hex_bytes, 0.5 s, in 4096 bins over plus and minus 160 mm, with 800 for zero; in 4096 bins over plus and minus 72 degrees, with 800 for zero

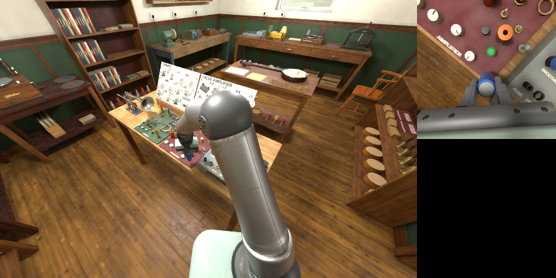R -111 614 482, -2 99 14, 99 0 15, 30. Head 5 46. Camera 718, 0 72 70, 100 0 0

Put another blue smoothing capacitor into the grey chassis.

73DAB55D48038057ADCC5800800
